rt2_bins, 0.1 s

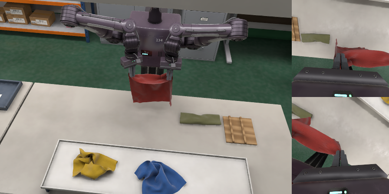R 277 -99 1127, 4 3 -100, 58 -81 0, 3. L 275 105 1125, 5 0 -100, 1 -100 0, 3. Base. Camera 1406 46 2130, -69 -4 -72, -9 100 3

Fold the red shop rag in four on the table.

0 128 128 128 128 128 128 243 128 128 128 128 128 128 245 128 128 128
